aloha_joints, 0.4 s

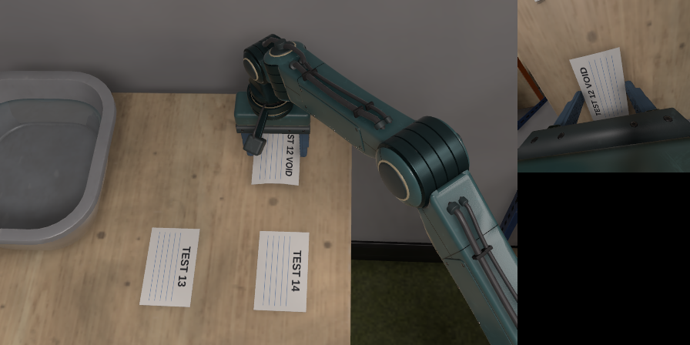R joints 7 52 65 0 63 38, 595 -73 25, 0 0 -100, 71 71 0, 75. Camera 101 293 977, 43 -28 -86, -65 -75 -8
[0.124, 0.911, 1.137, -0.006, 1.095, 0.664, 0.68]

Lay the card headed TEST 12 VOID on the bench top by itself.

[0.127, 0.934, 1.132, -0.004, 1.075, 0.659, 0.66]
